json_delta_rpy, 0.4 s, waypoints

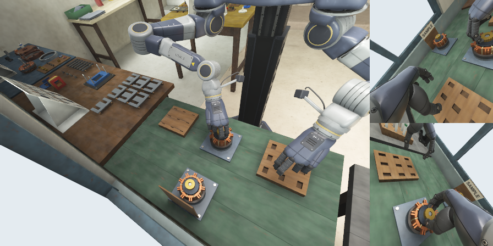R 424 1 894, 0 0 -100, 79 62 0, 25, tips 14 27 124, 24 66 125, 6 67 125, -10 43 56, -22 42 51. L 463 242 922, 0 0 -100, -91 42 0, 64, tips 15 -7 124, 23 -86 125, 6 -86 125, -10 -40 66, -21 -39 60. Base. Camera 780 165 1441, -46 -45 -77, -53 83 -17

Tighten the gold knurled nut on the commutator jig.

{"right": {"position": {"x": 1.0, "y": 0.4, "z": 0.4}, "rotation": {"roll": 0.0, "pitch": 0.1, "yaw": -2.3}, "grip": 0.10, "thumb": {"thumb_x": 3.3, "thumb_y": 26.0, "thumb_z": -9.0}, "index": {"index_x": -2.0, "index_y": -12.6, "index_z": -3.9}, "middle": {"middle_x": -0.3, "middle_y": -10.2, "middle_z": -3.5}, "ring": {"ring_x": -0.1, "ring_y": 0.2, "ring_z": -0.1}, "little": {"little_x": 0.3, "little_y": 0.0, "little_z": -0.1}}, "left": {"position": {"x": 0.2, "y": 0.0, "z": -0.1}, "thumb": {"thumb_x": 0.0, "thumb_y": -0.3, "thumb_z": 0.0}, "index": {"index_x": 0.0, "index_y": -0.2, "index_z": 0.0}, "middle": {"middle_x": 0.0, "middle_y": -0.2, "middle_z": 0.0}, "ring": {"ring_x": -0.1, "ring_y": 0.2, "ring_z": -0.4}, "little": {"little_x": 0.2, "little_y": 0.0, "little_z": 0.1}}, "base": {"forward": 0.1, "left": 0.0, "turn_left": 0.0}}
